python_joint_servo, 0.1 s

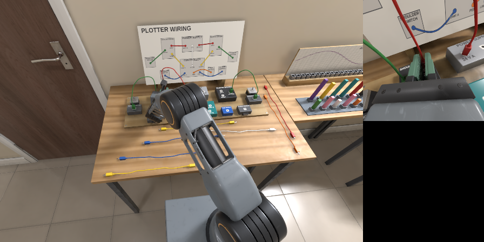R joints -25 59 86 52 -53 152, 704 165 78, 95 -25 -20, -26 -97 0, 11. Torso joints 471. Base. Head -7 52. Camera 15 158 693, 62 -7 -78, -11 -99 0
arm.servo_j([-0.428, 1.023, 1.493, 0.901, -0.921, 2.657])
arm.gripper.move(0.011)
torso.move(0.471)
base.move(0.000, 0.000, 0.000)
head.move(-0.113, 0.899)

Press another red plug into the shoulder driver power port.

arm.servo_j([-0.428, 1.037, 1.485, 0.897, -0.923, 2.663])
arm.gripper.move(0.000)
